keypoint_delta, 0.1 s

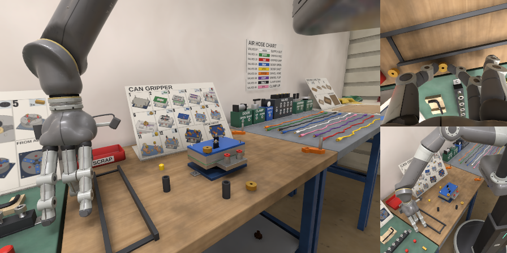R -266 206 363, 1 100 -4, 31 -4 -95, 19, tips 0 -24 176, 30 104 173, 0 18 178, -30 96 176. Base. Camera 241, -1 22 98, 100 6 0

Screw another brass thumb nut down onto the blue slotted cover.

R517476509504499487495500514t500508498i500503498m500489496r500499500 B500500500
